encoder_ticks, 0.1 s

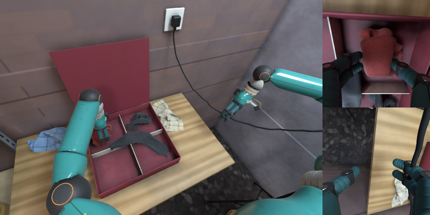R joints 135 94 -93 108 123 -79 -60, 483 -255 877, -5 31 -95, -17 93 32, 59, tips 0 -39 146, 12 38 147, -12 38 147. L joints 112 63 -67 62 89 -93 -155, 667 307 798, 3 0 -100, 100 0 3, 48, tips 0 33 146, 12 -32 147, -12 -32 147. Torso joints 298. Base. Camera 224 278 1447, 56 -34 -75, -43 -90 8
3580,3115,990,3274,3443,1150,1361,59,0,-39,146,12,38,147,-12,38,147,3317,2759,1290,2754,3055,990,285,48,0,33,146,12,-32,147,-12,-32,147,298,0,0,2048

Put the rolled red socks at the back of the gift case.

3580,3115,990,3275,3443,1150,1361,60,0,-39,146,12,38,147,-12,38,147,3324,2793,1305,2813,3045,1000,313,57,0,39,146,12,-37,147,-12,-37,147,298,0,0,2048
